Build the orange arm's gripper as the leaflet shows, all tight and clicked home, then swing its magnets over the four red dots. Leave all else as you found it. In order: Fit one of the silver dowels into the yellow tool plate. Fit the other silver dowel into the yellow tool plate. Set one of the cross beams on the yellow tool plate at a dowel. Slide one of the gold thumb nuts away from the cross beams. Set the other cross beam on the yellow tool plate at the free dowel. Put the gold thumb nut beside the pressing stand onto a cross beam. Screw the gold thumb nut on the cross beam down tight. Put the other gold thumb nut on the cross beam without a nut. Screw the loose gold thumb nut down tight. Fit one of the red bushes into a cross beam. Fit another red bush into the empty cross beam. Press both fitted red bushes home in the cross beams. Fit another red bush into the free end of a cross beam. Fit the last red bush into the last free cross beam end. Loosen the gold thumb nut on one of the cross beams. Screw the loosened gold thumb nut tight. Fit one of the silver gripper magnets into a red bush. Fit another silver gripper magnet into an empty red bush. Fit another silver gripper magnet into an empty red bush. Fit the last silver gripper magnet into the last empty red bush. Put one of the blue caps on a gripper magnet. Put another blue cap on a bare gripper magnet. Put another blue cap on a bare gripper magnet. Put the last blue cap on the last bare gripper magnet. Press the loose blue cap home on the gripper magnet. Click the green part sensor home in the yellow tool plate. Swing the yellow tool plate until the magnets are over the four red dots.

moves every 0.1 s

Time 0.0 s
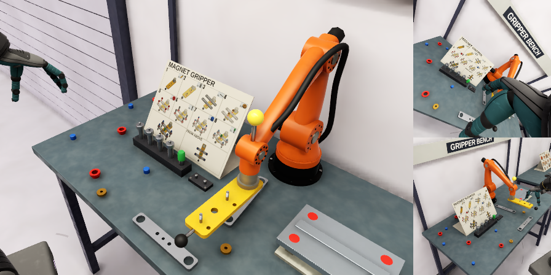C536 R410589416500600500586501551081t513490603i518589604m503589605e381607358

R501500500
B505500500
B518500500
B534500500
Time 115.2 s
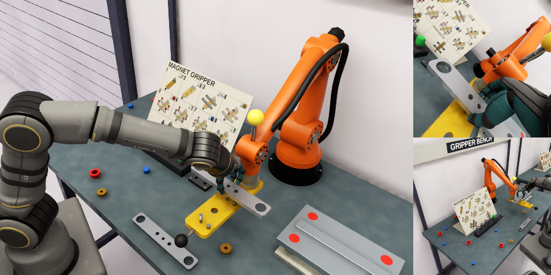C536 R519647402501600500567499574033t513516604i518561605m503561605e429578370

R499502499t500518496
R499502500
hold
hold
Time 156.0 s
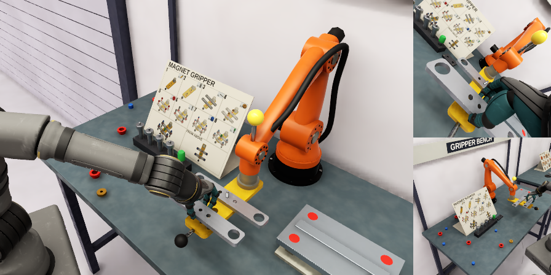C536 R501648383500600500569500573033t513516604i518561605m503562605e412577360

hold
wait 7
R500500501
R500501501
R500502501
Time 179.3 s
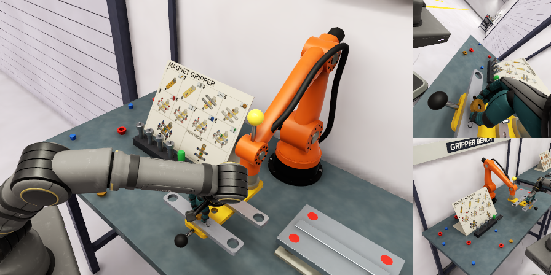C536 R501651383501600499458501591022t512520604i518554605m503555605e439592352

hold
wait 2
Rt502514496
hold
hold
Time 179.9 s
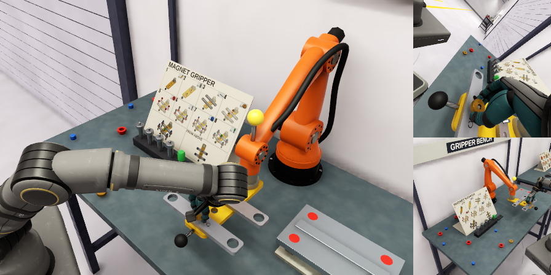C536 R501651383501600499457501591022t512520604i518554605m503555605e439592352

R500500501
hold
R501501501
R501501501
R501502501
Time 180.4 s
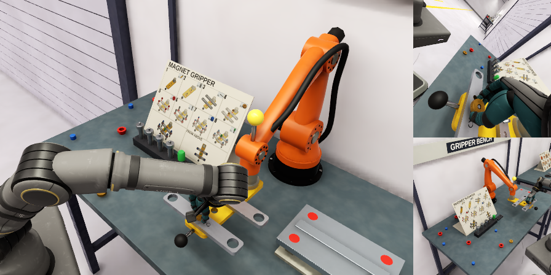C536 R501651383501600500458501591022t512519604i518554605m503554605e439592352

hold
R501502501
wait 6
R501502501500504500500
R501502501500508500500
R500502501500515500500
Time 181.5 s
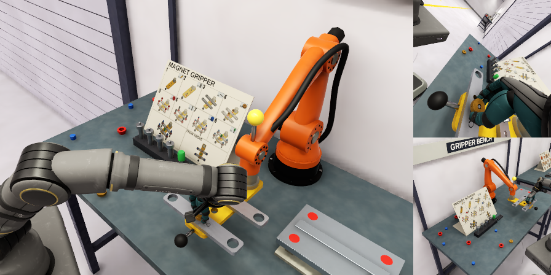C536 R501652383501600500460501592022t513519604i518554605m503554605e439592352

R501502501500520500500
R501502501500524500500
R501502501500525500500
R501502500500525500500
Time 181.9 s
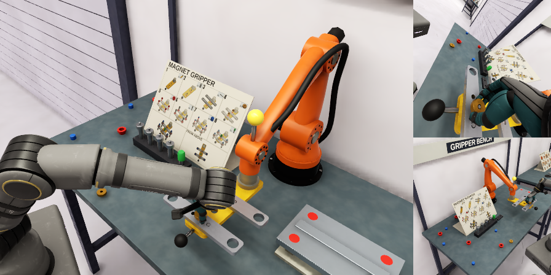C536 R501652383501600500480501598022t512519604i518554605m503554605e434587352

R501502500500525500500
R501502500500526500500
R501502500500526500500
R501502500500526500500
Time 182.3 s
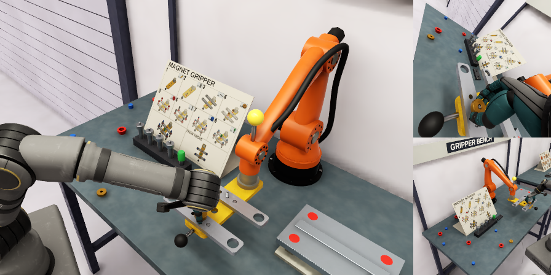C536 R501652383501600499512501599022t512519604i518554605m503554605e427583354

R501502500500525500500
R501501501500525500500t503515497i500492498m500498500
R501501501500525501500
R501501500500526500500
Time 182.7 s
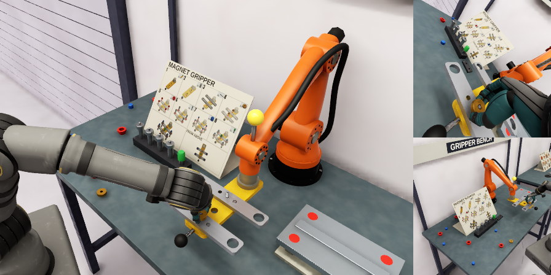C536 R501652383501600499536500593022t512519604i518554605m503554605e421580356

R502501500500526500500
R502501500500525500500
R501501500500525500500
R501501500500525500500
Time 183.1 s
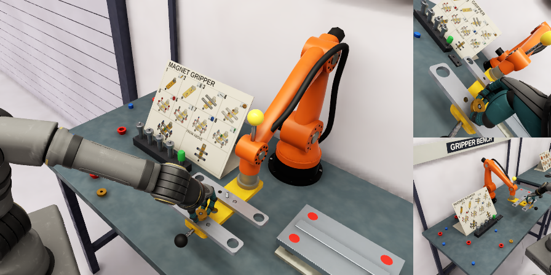C536 R502652383500600500564500577022t512519604i518554605m503554606e415578359

R501502500500525500500
R501502500500525500500t504515496m500497498
R501501499500525500500
R501501499500526500500
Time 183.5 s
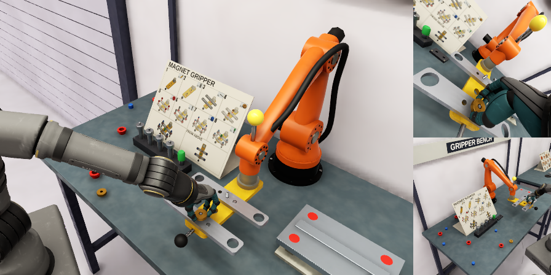C536 R502652384500600500583500555022t512520604i518554606m503555605e410576361

R501501499500525500500
R501502500500525500500
R501501500500525500500
R501502500500525500500
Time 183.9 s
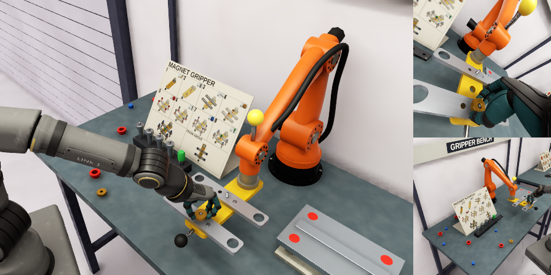C536 R502652384500600500595500533022t513520604i518555606m503555605e407576363

R502501500500525500500t503514497i499490497
R502501499499525500500
R502501499499525500500
R502501499499526500500
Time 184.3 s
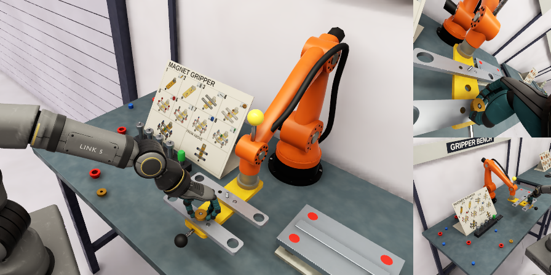C536 R502652384499600500600501501022t513520604i518555606m503554605e406575364

R501501499500526500500
R501501499500526500500
R501500499500525500500
R501501500499521500500
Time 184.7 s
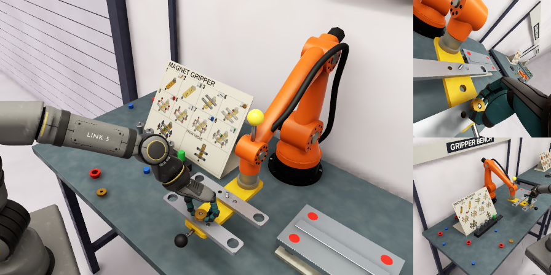C536 R502652384499600500597501476022t513520604i518555606m503554605e407576364

R501501500499516500500
R501501500499510500500
R501501500500505500500
hold
